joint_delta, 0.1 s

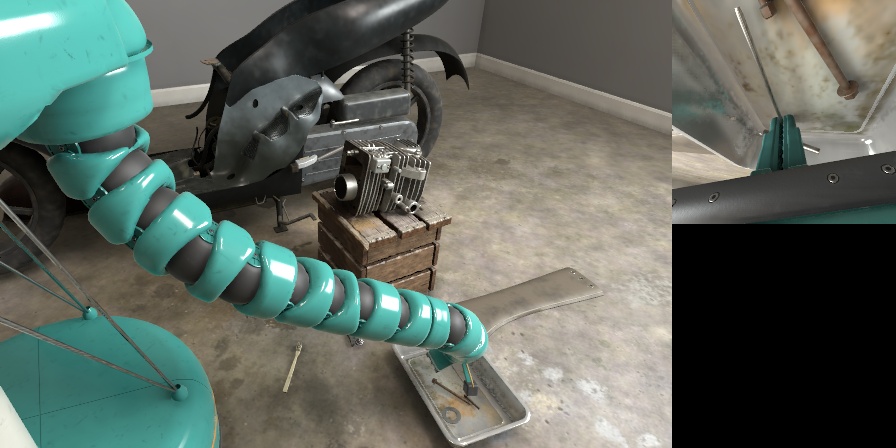R joints 82 18 -12 2 21 -19 -119, 526 -615 24, 51 16 -85, -64 72 -25, 2. Torso joints 80. Camera -267 -632 884, 79 30 -54, 35 -94 0

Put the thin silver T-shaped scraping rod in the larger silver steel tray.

R558495466505446494526516
